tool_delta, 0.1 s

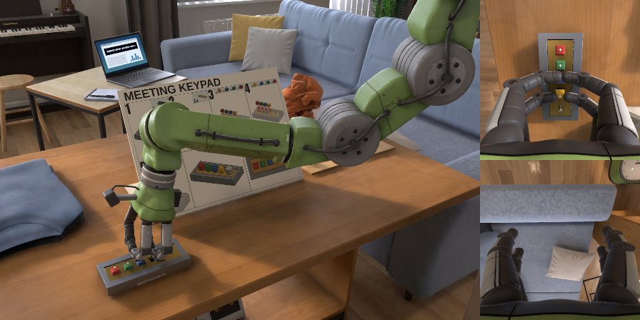R 937 366 1471, 0 100 0, -85 0 -53, 126, tips 18 -74 147, 18 74 147, -18 74 147, -18 -74 147. L -177 537 653, -23 96 -15, -49 2 87, 0, tips 18 8 130, 18 -4 130, -18 -11 130, -18 13 131. Base. Camera 574, 0 46 89, 100 -1 0

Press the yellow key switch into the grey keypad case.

R500500500500500500500 L499501502500498499500t500497498i500506497m500506497r500494497 B500500500
